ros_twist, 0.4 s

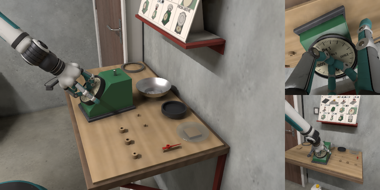R 509 -214 118, 67 -3 -74, 73 18 66, 0, tips 0 -7 133, 95 -31 143, 6 6 133, -7 6 133, -89 -29 145. Base. Camera 205 -1087 604, 46 73 -50, 84 -54 -1

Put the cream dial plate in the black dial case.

twist: {linear: {x: 0.017, y: -0.001, z: -0.015}, angular: {x: 0.00, y: 0.00, z: 0.00}}
gripper: {position: 0.000}
thumb: {thumb_x: 0.000, thumb_y: 0.000, thumb_z: 0.000}
index: {index_x: 0.000, index_y: 0.000, index_z: 0.000}
middle: {middle_x: 0.000, middle_y: 0.000, middle_z: 0.000}
ring: {ring_x: 0.000, ring_y: 0.000, ring_z: 0.000}
little: {little_x: 0.000, little_y: 0.000, little_z: 0.000}
cmd_vel: {linear: {x: 0.000, y: 0.000}, angular: {z: 0.000}}
